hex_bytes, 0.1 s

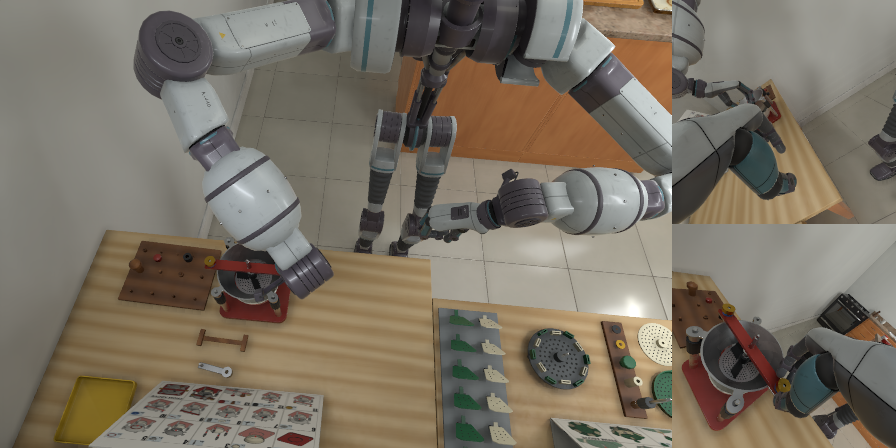R -93 925 401, 2 100 1, -37 0 93, 25, tips 21 36 154, 33 81 155, 9 80 155. L 285 887 478, -2 100 3, 99 2 -11, 23, tips 21 -28 153, 22 -88 154, 9 -54 93. Base. Camera 1113, 3 87 50, 100 -3 0

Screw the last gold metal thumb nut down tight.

80980C7FD7F98099F5DD6800800800800800800800800800800800800800800800CDF800800800800800800800800800800800800
